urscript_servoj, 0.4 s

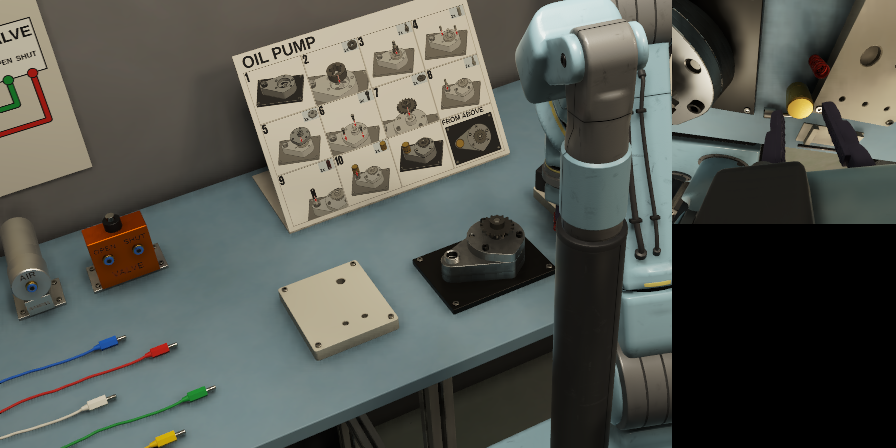R joints 19 19 -2 129 -7 37 -57, 410 -130 53, 1 0 -100, 42 -91 0, 38. Torso joints 437. Camera -518 540 972, 75 -25 -61, -40 -91 -12
servoj([0.3245, 0.3327, -0.0395, 2.2523, -0.1305, 0.6412, -0.9940])
rq_move(119)
set_torso([0.437])

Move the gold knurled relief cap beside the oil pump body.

servoj([0.3241, 0.3799, -0.0415, 2.2656, -0.1170, 0.5709, -0.9728])
